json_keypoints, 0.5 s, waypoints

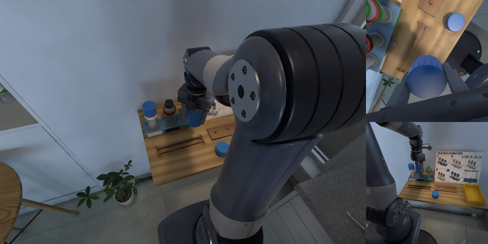R 412 -37 237, 0 0 -100, -71 -71 0, 57. Base. Head -17 50. Camera 14 130 719, 62 -19 -76, -30 -95 0
{"arm": {"points": [411.8, -36.8, 357.4, 439.1, -9.9, 237.3, 384.4, -64.5, 237.5]}, "base": [0.0, 0.0, 0.000], "head": [-0.301, 0.868]}

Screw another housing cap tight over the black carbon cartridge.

{"arm": {"points": [564.9, 10.5, 362.3, 576.0, 45.7, 242.3, 554.3, -24.6, 242.2]}, "base": [0.1, 0.0, 0.000]}
